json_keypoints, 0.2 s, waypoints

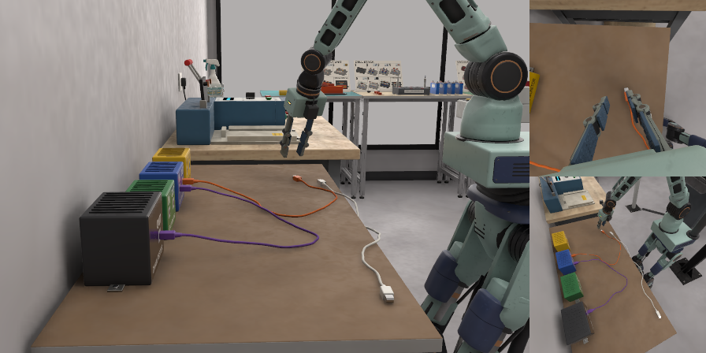R 466 -288 960, 17 -39 -91, -92 -38 -1, 40. Base. Camera 607 1280 1244, -4 -97 -23, -100 4 0
{"arm": {"points": [445.8, -241.5, 1068.7, 493.8, -276.8, 960.2, 438.4, -299.8, 959.8]}, "base": [0.0, 0.0, 0.000]}

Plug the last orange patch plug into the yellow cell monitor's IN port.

{"arm": {"points": [435.4, -248.7, 1054.0, 480.6, -286.0, 945.1, 424.1, -306.1, 945.0]}, "base": [-0.3, 0.0, 0.000]}
